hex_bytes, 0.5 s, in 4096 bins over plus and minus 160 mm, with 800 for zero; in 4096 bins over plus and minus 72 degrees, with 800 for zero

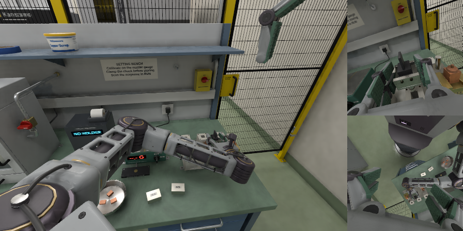R 177 43 182, 0 100 0, -79 0 61, 112. L 201 480 565, -13 24 96, 99 0 13, 52. Camera 653, 0 52 85, 100 0 0

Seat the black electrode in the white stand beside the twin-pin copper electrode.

80080080080080080000270C7F48418008077FFA05
